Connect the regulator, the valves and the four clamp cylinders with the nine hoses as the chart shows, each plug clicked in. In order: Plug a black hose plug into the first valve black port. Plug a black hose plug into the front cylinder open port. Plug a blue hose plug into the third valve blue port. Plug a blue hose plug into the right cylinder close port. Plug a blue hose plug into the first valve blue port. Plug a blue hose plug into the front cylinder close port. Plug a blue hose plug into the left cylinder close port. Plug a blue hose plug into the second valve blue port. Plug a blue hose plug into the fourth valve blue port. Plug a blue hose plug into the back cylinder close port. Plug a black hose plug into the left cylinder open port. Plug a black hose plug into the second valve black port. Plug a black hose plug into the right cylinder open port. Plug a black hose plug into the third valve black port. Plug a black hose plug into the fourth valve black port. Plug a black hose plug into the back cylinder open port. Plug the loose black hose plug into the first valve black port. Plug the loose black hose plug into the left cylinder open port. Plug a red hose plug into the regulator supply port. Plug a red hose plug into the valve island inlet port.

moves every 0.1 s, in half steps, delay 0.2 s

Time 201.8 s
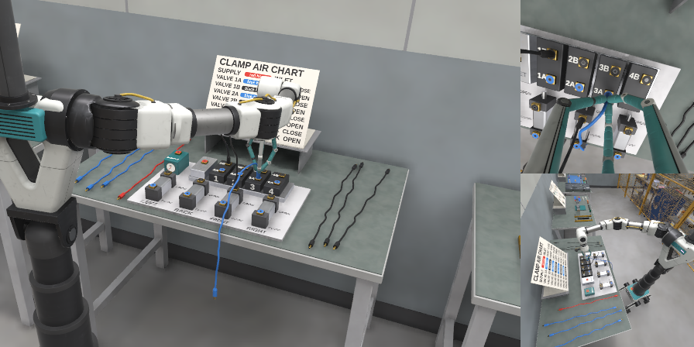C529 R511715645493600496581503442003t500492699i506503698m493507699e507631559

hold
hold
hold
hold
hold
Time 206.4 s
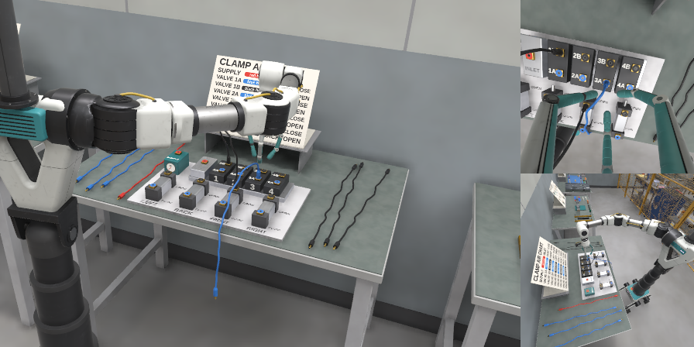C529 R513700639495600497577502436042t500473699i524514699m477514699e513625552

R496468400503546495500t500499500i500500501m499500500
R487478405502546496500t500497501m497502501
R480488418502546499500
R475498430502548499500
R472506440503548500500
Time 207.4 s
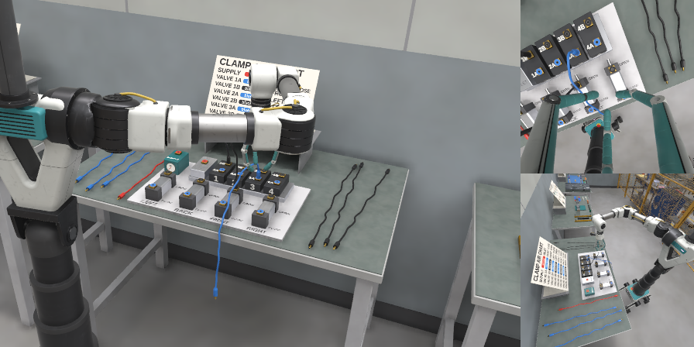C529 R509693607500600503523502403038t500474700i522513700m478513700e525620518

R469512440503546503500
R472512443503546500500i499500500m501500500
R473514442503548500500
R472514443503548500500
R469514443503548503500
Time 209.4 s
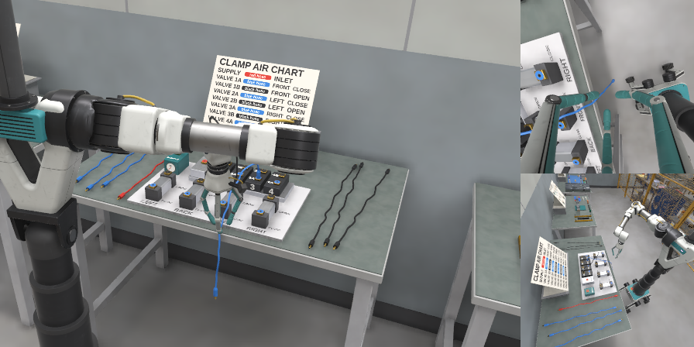C529 R483724566504599513410509456037t500476700i522513700m478512699e524617489

R484608490503514500500e503538554
R492608499503510500500e501538558
R497604503503508500500e500538557
R501600502503506500500e497540554
R504598502501506502500e493544549
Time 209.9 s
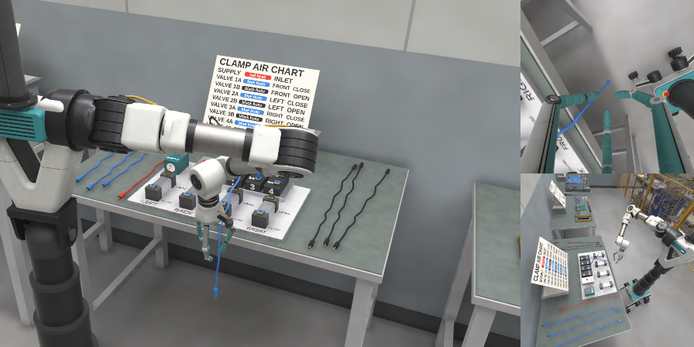C529 R478747563505599515405509472037t500476700i522513700m478512699e525625500

R504598505501506502500e492546550
R501600504500506500500
R497598505502506499500
R497582503502506499500
R497562503
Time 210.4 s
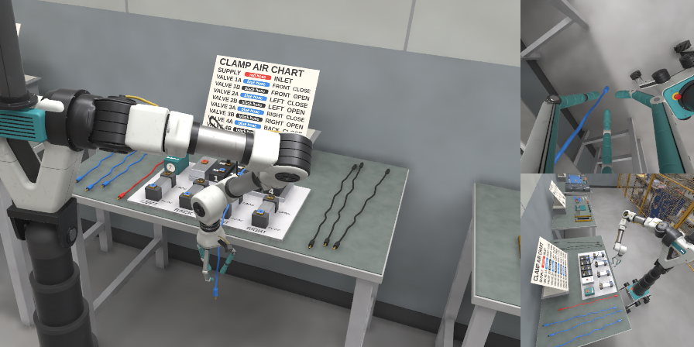C529 R479769565505599516403509476037t500476700i522513700m478512699e524635511

R498536501
hold
hold
hold
hold
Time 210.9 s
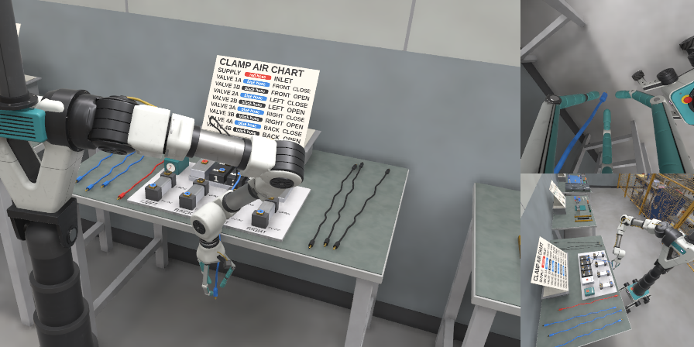C529 R479781565506598516403509479037t500476700i522513700m478512699e521642518

hold
hold
R500498500
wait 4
R500502503t500501500i499499500m501500500
R499508508t500503500i497498500m503499500
R500516516t500504499i495497498m505498499
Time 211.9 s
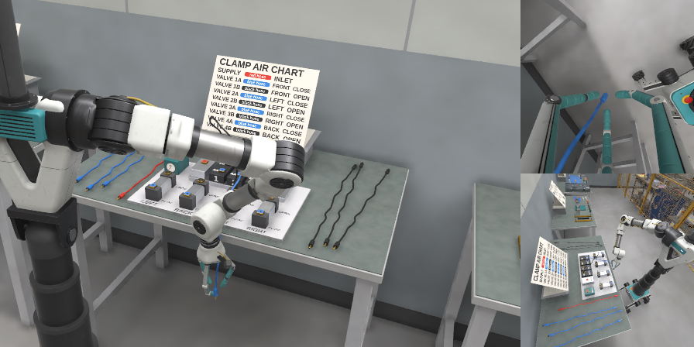C529 R479781566506598516403509479036t500476700i521513700m478512699e521642518

R499520521t500509497i488493496m512493496
R499520521t500502500i498499500m502499500
R499516518t500505499i494496499m506496499
R499510511t500497502i503502502m497502502
R498506507t500502499i496498499m504498499
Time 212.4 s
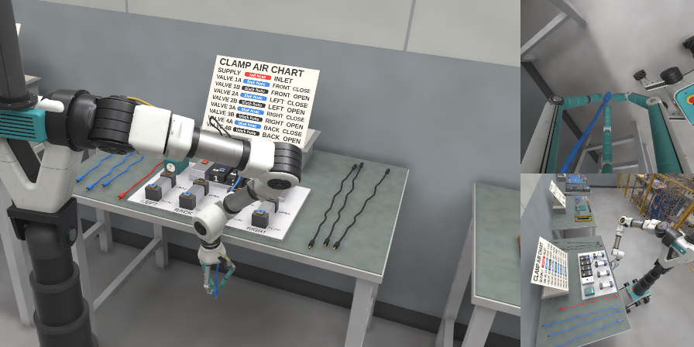C529 R480785569506598516403509479020t500482698i514508698m486508698e520645521

R498502504t500498501i504502501m496502501
Rm497501501
hold
Rt500501501i500500501m500500501
Rt500503499i495497499m505497499
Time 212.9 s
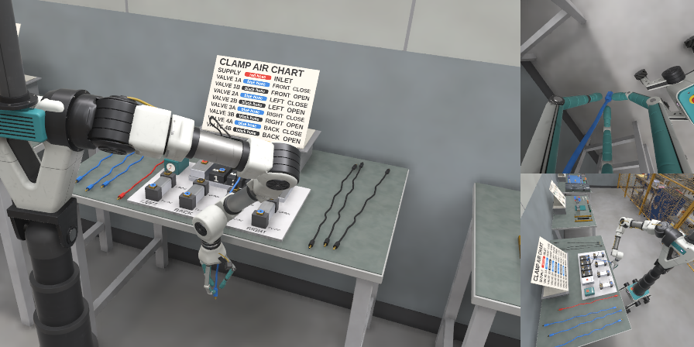C529 R480787571506598516403509479021t500482699i515508699m485508699e519646522

Rt500501500i499500500m502499500
Rt500505500i496498500m504498500
Rt500503501m503498501
Rt500504500m504498500
Rt500505500i497498500m504498500
Rt500505500i497498500m505497500
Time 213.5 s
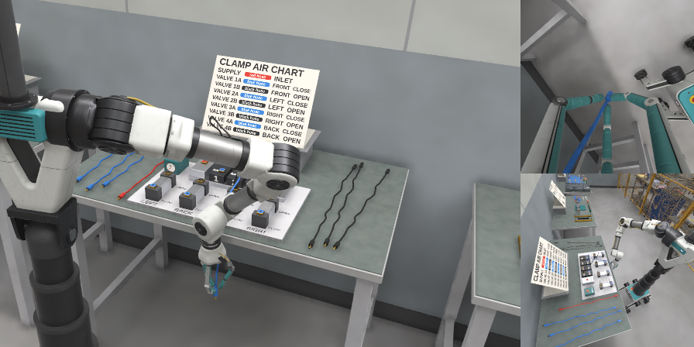C529 R480787571506598516403509479013t500487699i511507699m489506699e519646522

Rt500505500i497498500
Rt500502499i499499500m502498499
Rt500509496i491495496m511494495
hold
Rt500509497
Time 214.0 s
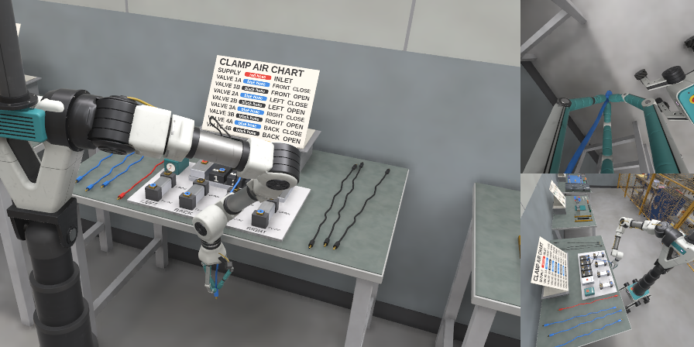C529 R480787571506598516403509479006t500491700i508505700m492505700e519646522

hold
hold
R496476495
R497450490
R497412487e522444457
R499386483e525428441
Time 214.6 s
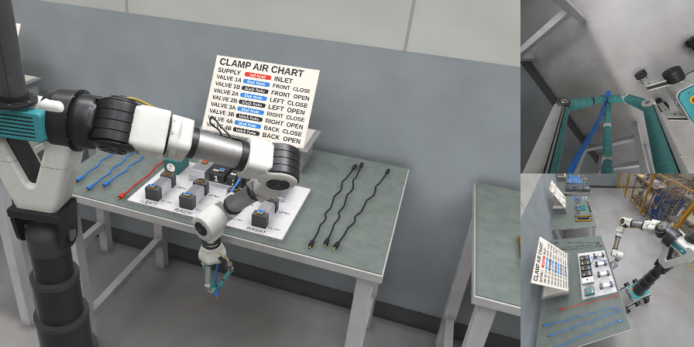C529 R480786571506598516403509479004t500491699i506504698m493505700e519646522

R503368482
R506362479
R506360479500498500500
R506360479500496500500
R504360486498492501500
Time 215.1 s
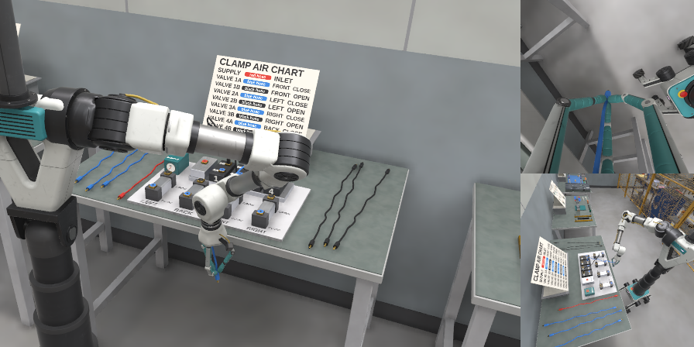C529 R480764568506598517403510479003t500491699i506504698m493505700e524633510

R508362494498490501500
R511364501498488501500e491450409
R517366505498486501500e488458412
R523372510500484503500e486468419
R531378516500482503500
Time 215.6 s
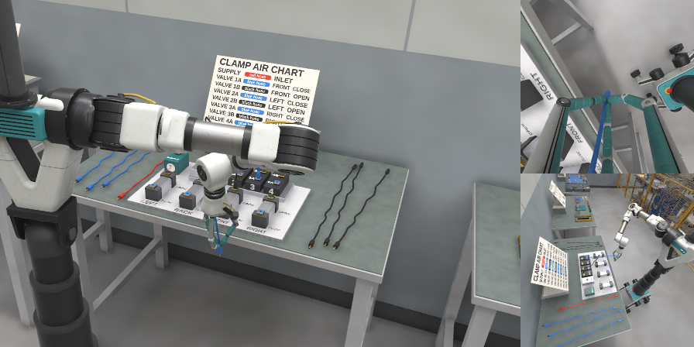C529 R482736566505598517404509474003t500491699i506504698m493505700e525619492

R545394528500480503500
R561410541498478501500
R576428552498476501500
R585442560498474501500
R584456566498476501500
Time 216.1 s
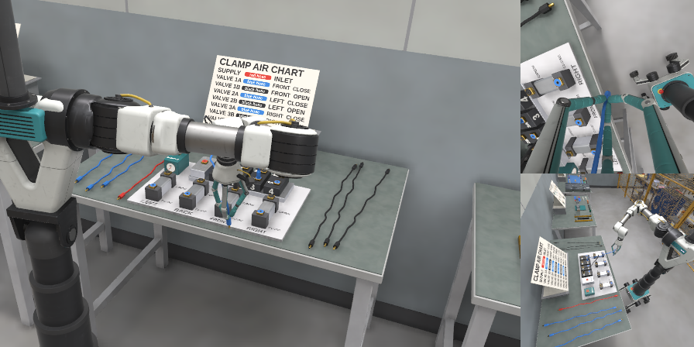C529 R490712570501599516408507462003t500491699i506504698m493505700e522614480

R581470568500480500500
R569486570500486500500
R559500563
R543510550
R529516536
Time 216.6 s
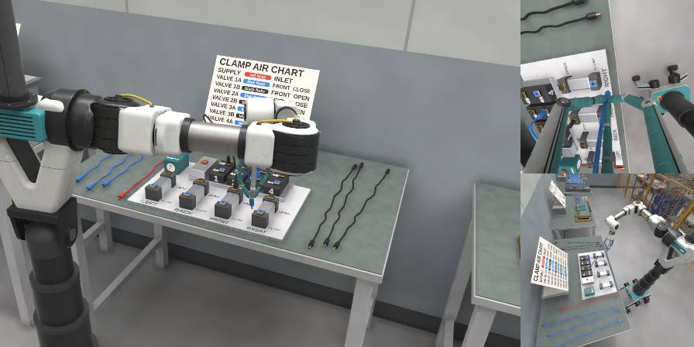C529 R507704583497599515415506448003t500491699i506504698m493505700e524615486

R516516520502500499500
R509514511
hold
hold
hold
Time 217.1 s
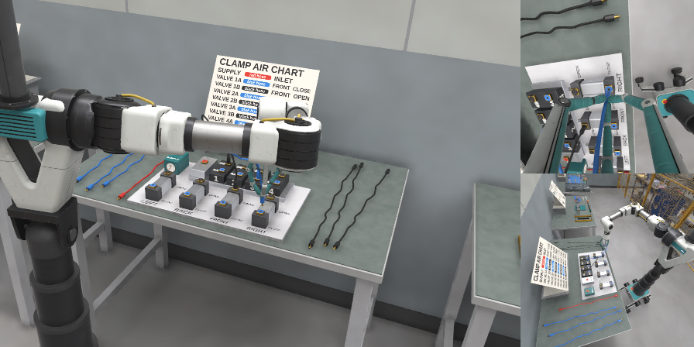C529 R514707591497599515416506447003t500491699i506504698m493505700e525617493

hold
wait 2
R496502501499500506500
R497506503499500508500
R497512505499500511500
R497512505498500510500
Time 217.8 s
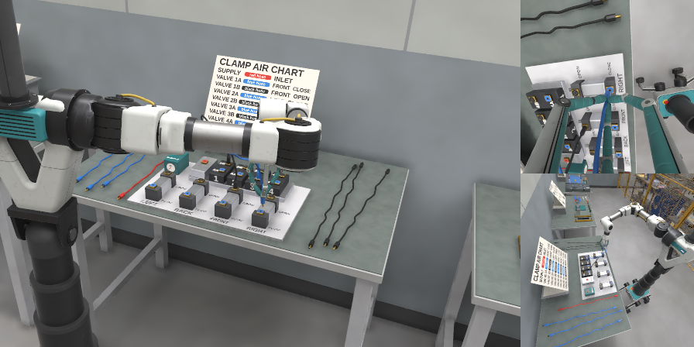C529 R514708591497599515416506447003t500491699i506504698m493505700e525617493

R496510501
R496508498500500503500
hold
hold
R496500498
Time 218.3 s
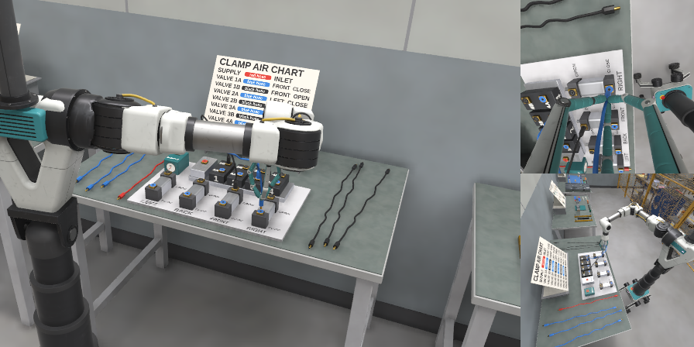C529 R513711592491599514416500446003t500491699i506504698m493505700e525618495

hold
hold
hold
R497498497
R497500497
R497502497
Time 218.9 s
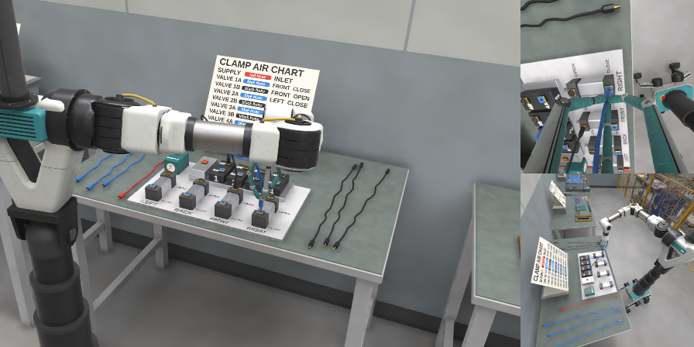C529 R513712592491599514416500446003t500491699i506504698m493505700e525618495

R497504497
R497506497
R496506498
R497506500
R497504500
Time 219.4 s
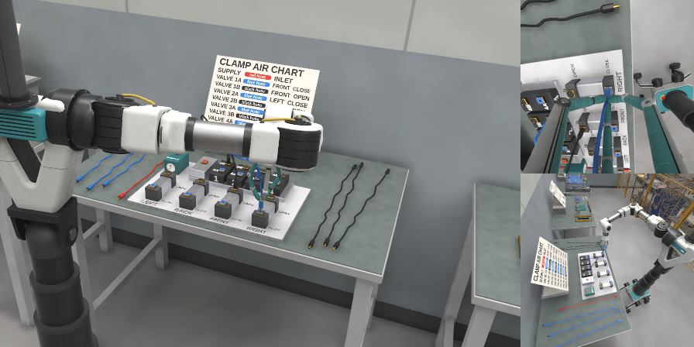C529 R513713591491599514416500446003t500491699i506504698m493505700e525618495

hold
hold
hold
R495500504491500495500
R494502505485500491500
R493506508485500491500
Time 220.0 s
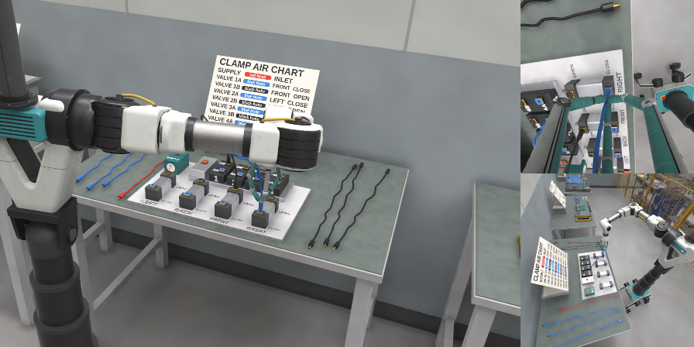C529 R513714592491599514416500446003t500491699i506504698m493505699e525619495

R495508504
R497512500
R497512497499500498500
R499514498
R497516500i493495498
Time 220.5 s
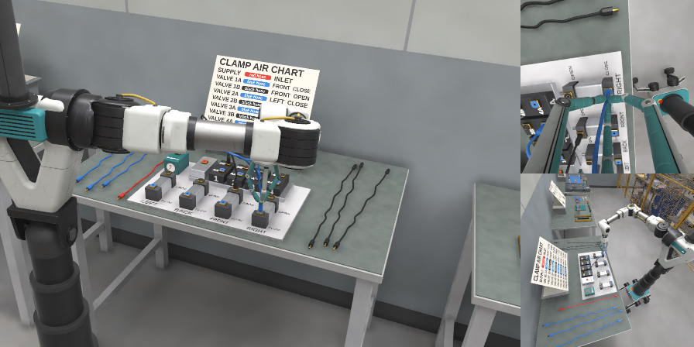C529 R513715592495600508416500446003t500491699i506504698m493505699e525620501

R499518498
R497522497
R499524498
R499524498
hold
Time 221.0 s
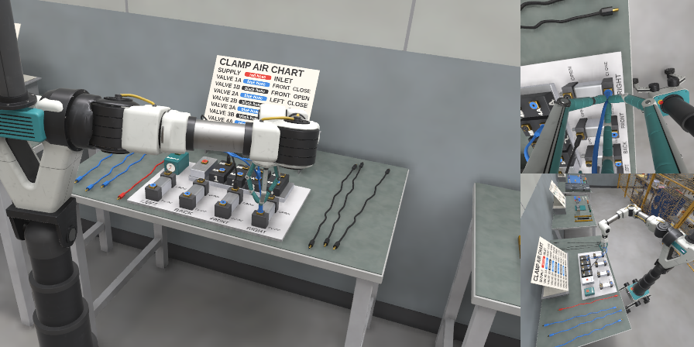C529 R513715592495600507416500447004t500492699i506505698m493505699e525620501

hold
hold
R497512497
R497506497t500509497i491494497m511492496
R497502497t500510497i489493496m513491495
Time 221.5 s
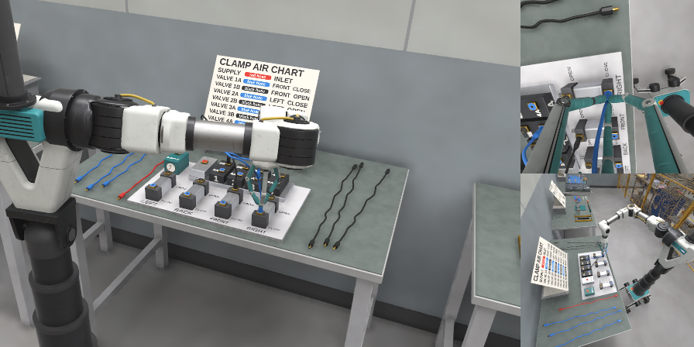C529 R513717592495600508416500446004t500492699i507505698m493506699e525621501

R497498500t500511497i488492496m514490495
R497496500t500512496i487491495m515489494
R497494500t500511497i489492496m513491495
R497494500t500508497i493495497m510493496
R497494500
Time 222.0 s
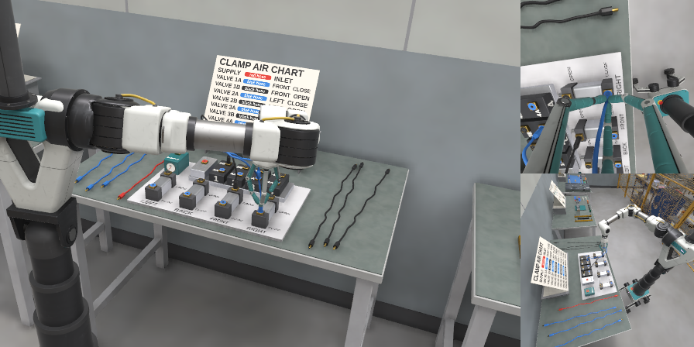C529 R513716592495600507416500446003t500492699i506505699m493505699e525621501

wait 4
R496494501
hold
hold
R496496501t500506498i495496498m508494497
Rt500503499i498498499m504496498
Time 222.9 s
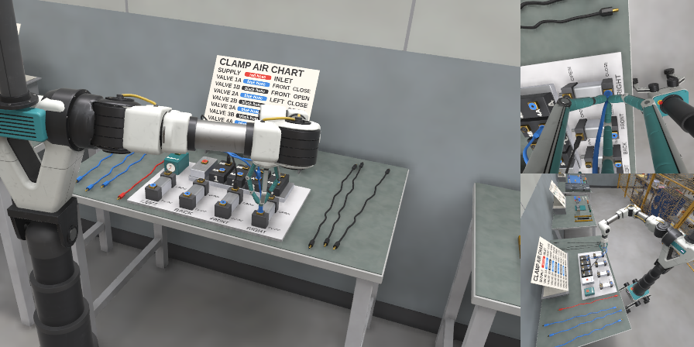C529 R513716592495600507416500446003t500492699i506505699m493505699e525620501

R496496495t500494500i506503500m495502500
R497492490t500486500i513507501m487506500
R498488476t500478500i519510501m480510500
R501484463t500481500i518510500m476513499
R502482455t500488500m479511499
R502482452m485508499
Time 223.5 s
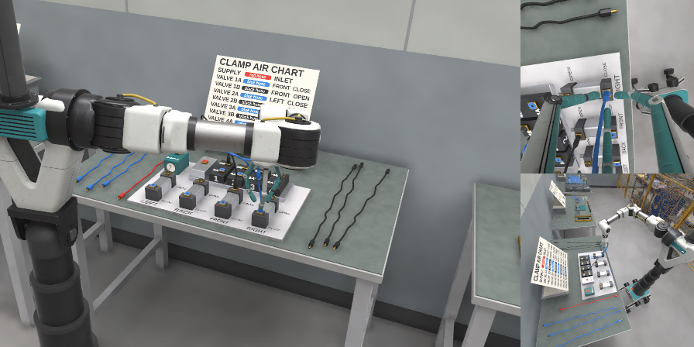C529 R513715590495600507416500446040t500473700i522513700m477513700e525620500

R502482452
R501482450m502499500
R504482451m508496501
R502482452m509495501
R501486466m506497501
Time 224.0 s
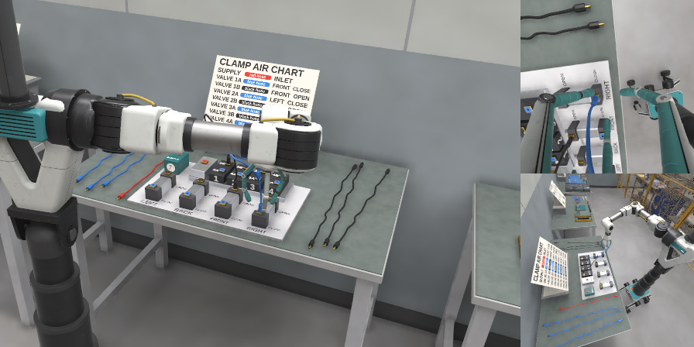C529 R514712581495600507416500446063t500465700i530518699m461522699e524617491

hold
hold
R499498498
hold
hold
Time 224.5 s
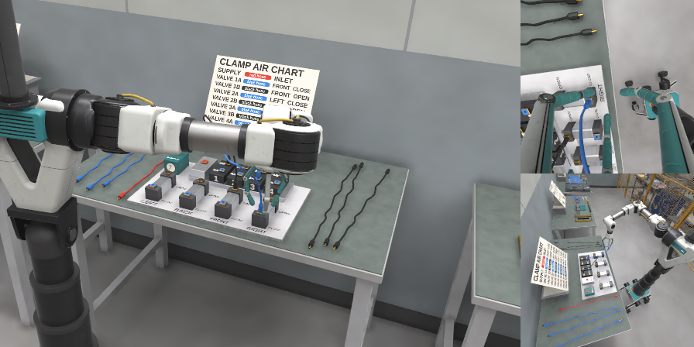C529 R515710576495600507416500446058t500465700i530518699m469518700e523614484

hold
hold
hold
R497500497
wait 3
R497496500
hold
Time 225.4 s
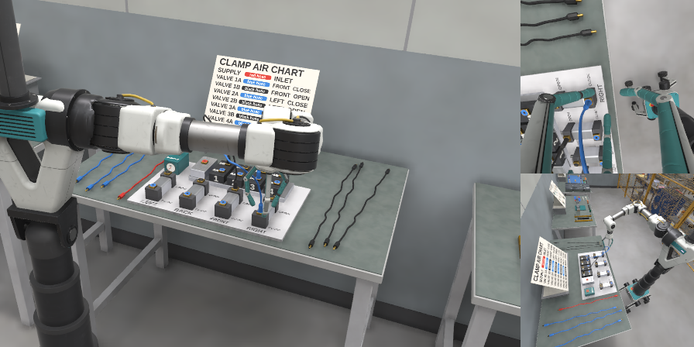C529 R515710576495600507416500446058t500465700i530518699m469518700e523614484

R486492499t500503499i497498499m504498499e500508497
R469488497500504497500t500507498i492495498m509495498
R440478492500506497500t500503500i497498500m503498500
R412464486499510496500t500507499i492495499m508495498
R389458487499512496500t500500501i501501501m500500501
R380462492496514495500t500503500i496498500m505497500
R376470503497514497500t500507499i491495498m509495498
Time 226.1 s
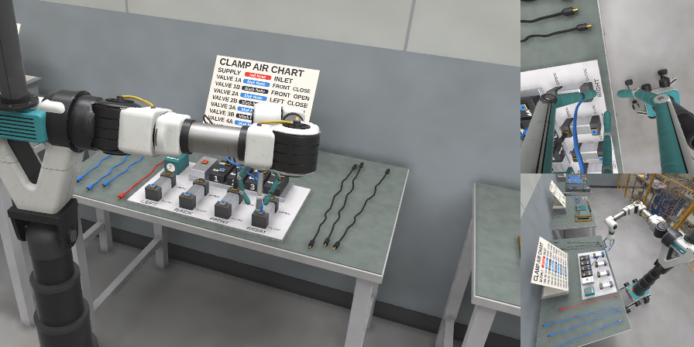C529 R508708575497600507414501449044t500471699i524514698m476514698e523615484

R373482515496516498500t500501500i500500501m501500500
R372490526497516500500t500498501m495503501
R373494534497516500500m493504502e510522611
R372496539497516500500m497501501e504522623
R372498542498518501500
